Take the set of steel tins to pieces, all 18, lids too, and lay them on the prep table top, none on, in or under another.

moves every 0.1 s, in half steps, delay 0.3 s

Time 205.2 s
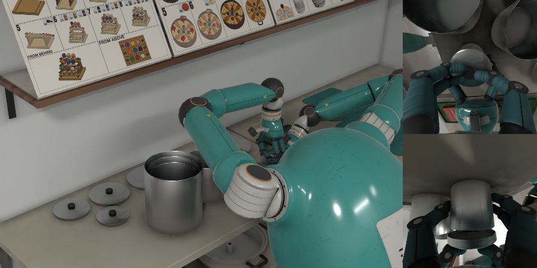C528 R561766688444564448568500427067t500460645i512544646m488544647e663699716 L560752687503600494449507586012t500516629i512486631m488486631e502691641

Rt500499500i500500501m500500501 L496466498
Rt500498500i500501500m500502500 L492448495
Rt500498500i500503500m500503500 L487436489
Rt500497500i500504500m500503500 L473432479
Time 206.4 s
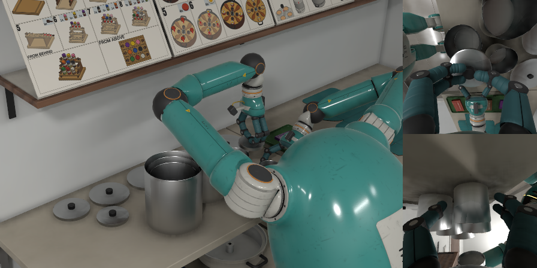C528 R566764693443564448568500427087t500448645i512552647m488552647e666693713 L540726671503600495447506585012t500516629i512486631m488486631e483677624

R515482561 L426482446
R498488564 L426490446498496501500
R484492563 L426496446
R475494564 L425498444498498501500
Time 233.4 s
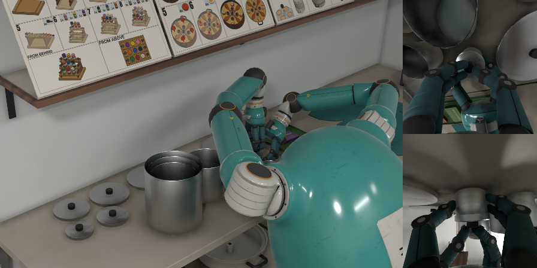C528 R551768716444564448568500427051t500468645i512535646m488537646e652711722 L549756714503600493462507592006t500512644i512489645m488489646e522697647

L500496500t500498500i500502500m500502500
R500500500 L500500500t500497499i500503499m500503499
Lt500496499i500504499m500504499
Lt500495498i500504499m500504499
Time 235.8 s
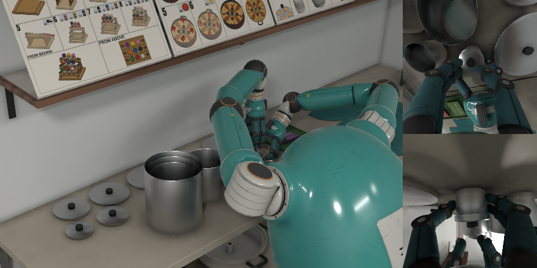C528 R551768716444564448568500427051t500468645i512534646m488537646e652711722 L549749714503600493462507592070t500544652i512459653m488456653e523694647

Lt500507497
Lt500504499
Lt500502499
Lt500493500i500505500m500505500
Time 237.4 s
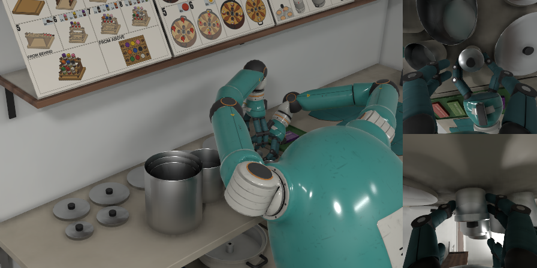C528 R551768716444564448568500427051t500468645i512534646m488537646e652711722 L549749714503600493462507592072t500550645i512460642m488462640e523694647

Lt500490488i500510498m500506499
Lt500488487i500506499m500505499
Lt500490491i500505499m500504499
Lt500492496m500503500
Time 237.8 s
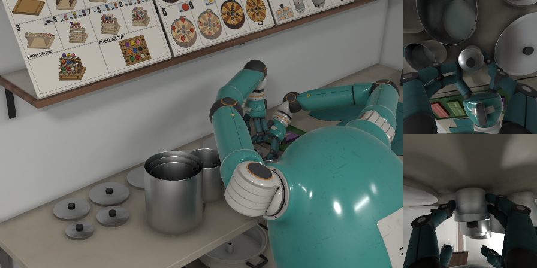C528 R551768716444564448568500427051t500468645i512534646m488537646e652711722 L549749714503600493462507592047t500539638i512474631m488475631e523694647

Lt500494499
Lt500495500
Lt500496500
Lt500494499i500503499m500502499
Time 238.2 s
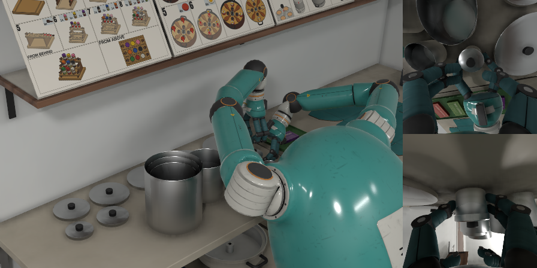C528 R551768716444564448568500427051t500468645i512534646m488537646e652711722 L549749714503600493462507592032t500527629i512478630m488478631e523694647

Lt500499500i500501500m500501500
Lt500496499i500504499m500504499
Lt500500501i500499500m500500501
Lm500499500
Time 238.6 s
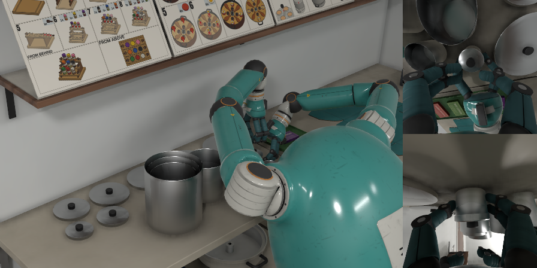C528 R551768716444564448568500427051t500468645i512534646m488537646e652711722 L549749714503600493462507592025t500522629i512480630m488480630e523694647

Li500498501
Lt500501500
hold
L500502500
L500510500
L500518500
L500524500
L498524501
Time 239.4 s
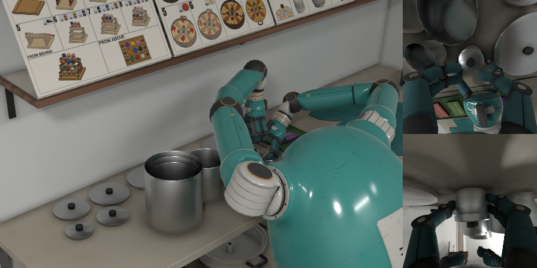C528 R551768716444564448568500427051t500468645i512534646m488537646e652711722 L549750714503600493462507592026t500522630i512479631m488479630e523694647

Ri500482497m500482496 L500522500
L500518500
hold
hold
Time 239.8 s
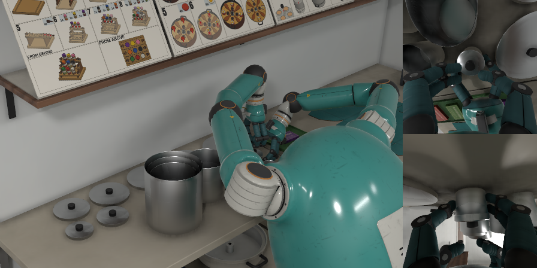C528 R551768716444564448568500427051t500468645i512534646m488537646e652711722 L549754714503600493462508592026t500522630i512479631m488479630e522697647

L500500500
hold
hold
L500502500
L500504500
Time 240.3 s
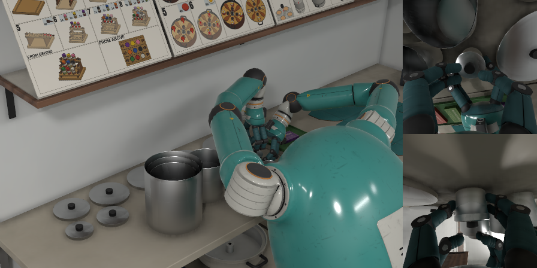C528 R551768716444564448568500427051t500468645i512534647m488536646e652711722 L549756714503600493462507592026t500522630i512479631m488479630e522698647

L502508499
L502510499
L500512500
L500512500
L500512500
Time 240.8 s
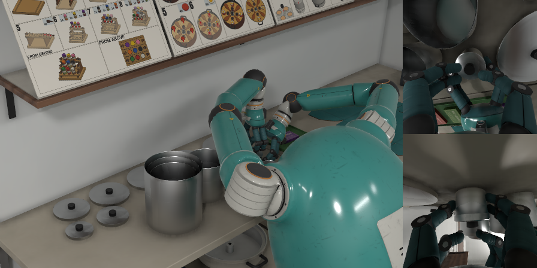C528 R551768716444564448568500427051t500468645i512534647m488536646e652711722 L549758714503600493462507592026t500522630i512479631m488479630e522699647

L500512500
L500510500
L500506500
hold
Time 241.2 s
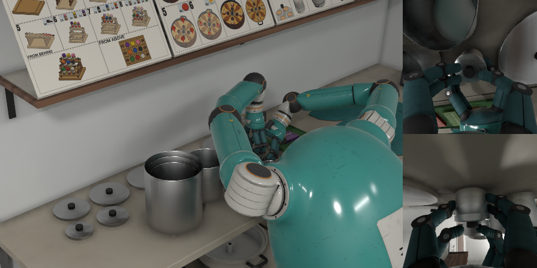C528 R551768716444564448568500427051t500468645i512534647m488536646e652711722 L549760714503600493462508592026t500522630i512479631m488479630e522700647

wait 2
Lt500494500i500505500m500505500
hold
Li500505500
Lt500497500i500505500m500505500
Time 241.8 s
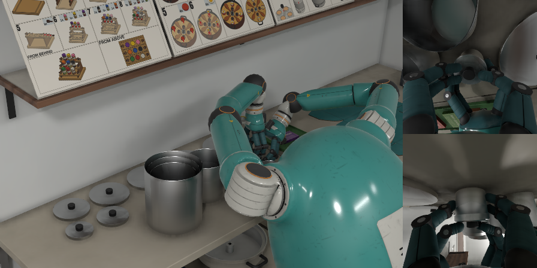C528 R551768716444564448568500427051t500468645i512534647m488536646e652711722 L549761714503600493462507592025t500522630i512479631m488480630e522701647

Lt500502500i500505500m500505500
L500502500i500505500m500500501
Lt500501499i500500499m500500499
L500504500t500493496i500504497m500504497
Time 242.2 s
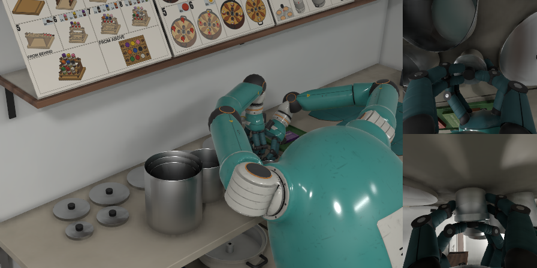C528 R551768716444564448568500427051t500468645i512534647m488536646e652711722 L549761714503600493462507592015t500517630i512485631m488485631e522701647

Lt500487492i500509494m500510494
Lt500488494
Lm500510496
L500502500i500510496
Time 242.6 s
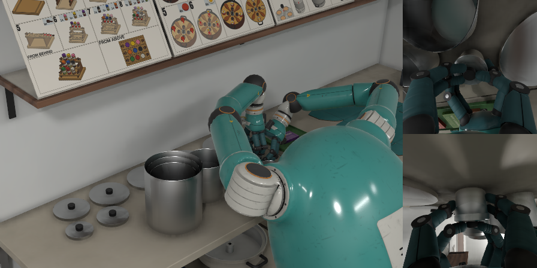C528 R551768716444564448568500427051t500467645i512534647m488536646e652711722 L549762714503600493462507592013t500516628i512487630m488485630e522701647

hold
Lt500488494i500510495m500511495
Lt500487493i500512494m500512494
Lt500485491i500513493m500514493
Li500514492
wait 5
L500502500
L500498500
L500496500
L500492500i500512493m500513493
L500490500t500489494i500509495m500510495
L500490500t500487493i500511494m500511494
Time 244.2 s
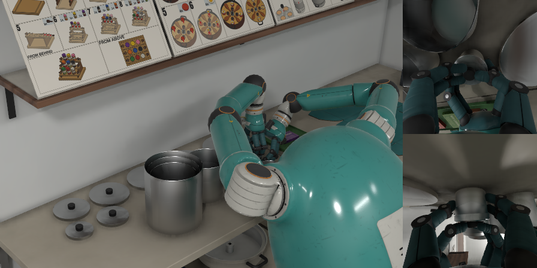C528 R551768716444564448568500427051t500467645i512534647m488536646e652711722 L549761714503600493462508592012t500516629i512487630m488486630e522701647

L500490500t500486491i500512492m500513492
L501488502t500484490i500514491m500514491
L501492502t500486491i500513492m500513492
L502492499t500489494i500510494m500510494
